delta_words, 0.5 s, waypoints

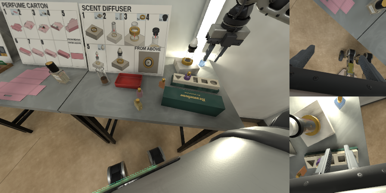R 292 229 399, 2 99 11, 98 0 -17, 32. L -479 91 167, 0 100 0, 94 0 34, 110. Base. Head -20 52. Camera 346, 0 78 62, 100 0 0

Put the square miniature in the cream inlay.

R right 46 down 16 away 65 tipaway 5 ccw 6 tipright 1 L right 0 B500500500 E501500
